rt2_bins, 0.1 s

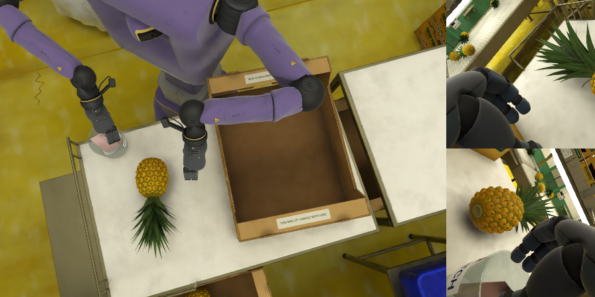R 488 52 132, 35 -1 -94, 48 86 17, 34, tips 17 15 106, 26 65 107, 7 65 107. L 448 346 217, 1 1 -100, -87 -49 -1, 34, tips 17 -16 106, 26 -65 107, 7 -65 107. Camera 530 497 1228, -16 -9 -98, -49 87 0

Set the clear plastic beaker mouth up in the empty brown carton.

0 127 120 138 129 130 125 149 128 128 128 128 128 128 128 128 128 134 111 124 127 130 128 150 128 128 128 128 128 128 128 128 128
